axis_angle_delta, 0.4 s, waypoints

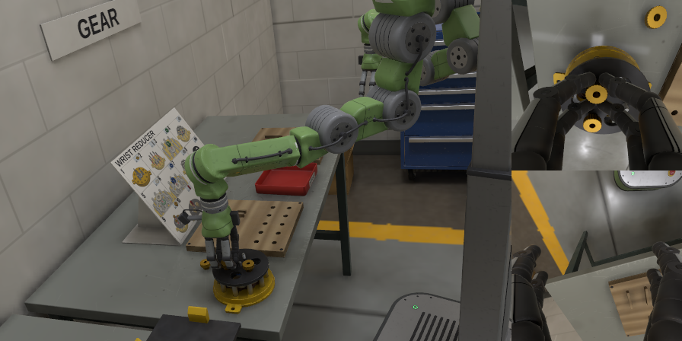R 377 -371 144, 0 0 -100, 0 100 0, 126, tips 18 -74 147, 18 74 147, -18 74 147, -18 -74 147. L 363 624 66, 0 0 -100, 37 -93 0, 3, tips 18 10 147, 18 -9 147, -18 -10 147, -18 9 147. Base. Camera -292 1336 761, 54 -72 -44, -83 -54 -14

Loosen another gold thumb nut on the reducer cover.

right position: 0.0 0.0 0.0; rotation: 0.63 -0.78 0.01 0.1
left position: 0.0 0.0 -0.2; rotation: 0.00 0.00 1.00 43.2; gripper: 0.0; thumb: 0.0 -1.3 -0.6; index: 0.0 1.7 -0.9; middle: 0.0 1.7 -0.9; ring: 0.0 -1.7 -0.9
base: 0.0 0.0 0.0
